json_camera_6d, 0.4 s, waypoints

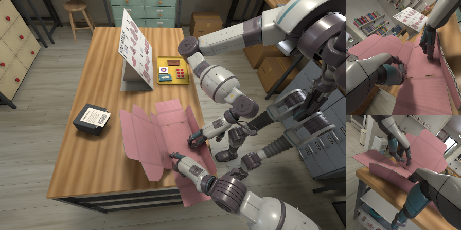R 158 131 817, -15 58 80, -95 14 -27, 119, tips 22 -14 152, 30 129 154, 6 131 155. L 36 244 719, -29 46 84, 70 70 -14, 0, tips 44 -96 117, 40 -137 149, 8 -50 80. Base. Camera 1574, 6 -56 -83
{"right": {"position": [0.158, 0.131, 0.817], "rotation": [0.269, 0.805, -0.529, -0.952, 0.139, -0.272], "gripper": 0.119, "thumb": [0.022, -0.014, 0.152], "index": [0.030, 0.129, 0.154], "middle": [0.006, 0.131, 0.155]}, "left": {"position": [0.036, 0.244, 0.719], "rotation": [0.654, -0.544, 0.525, 0.698, 0.702, -0.142], "gripper": 0.000, "thumb": [0.044, -0.096, 0.117], "index": [0.040, -0.137, 0.149], "middle": [0.008, -0.050, 0.080]}, "base": [0.000, 0.000, 0.000]}

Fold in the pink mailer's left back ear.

{"right": {"position": [0.157, 0.134, 0.822], "rotation": [0.271, 0.803, -0.531, -0.956, 0.160, -0.245], "gripper": 0.119, "thumb": [0.022, -0.013, 0.152], "index": [0.030, 0.130, 0.154], "middle": [0.006, 0.126, 0.156]}, "left": {"position": [0.046, 0.250, 0.713], "rotation": [0.683, -0.527, 0.506, 0.675, 0.720, -0.161], "gripper": 0.000, "thumb": [0.045, -0.096, 0.117], "index": [0.039, -0.136, 0.149], "middle": [0.008, -0.050, 0.080]}, "base": [0.000, 0.000, 0.000]}
